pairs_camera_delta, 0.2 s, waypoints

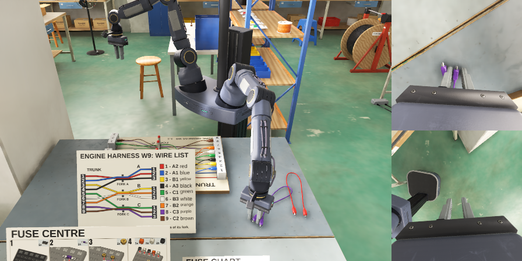R -445 -432 1750, 0 85 52, -87 -25 42, 23. L 220 328 1119, 0 85 52, -84 -28 46, 21. Base. Camera 878, 0 -85 -52

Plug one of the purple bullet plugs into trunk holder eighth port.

R: position x=+0 y=+0 z=+0 | L: position x=+6 y=-4 z=+7 rotation rx=+0.1 ry=+0.0 rz=+0.0 | base forward=+0 left=+0 turn_left=+0.0
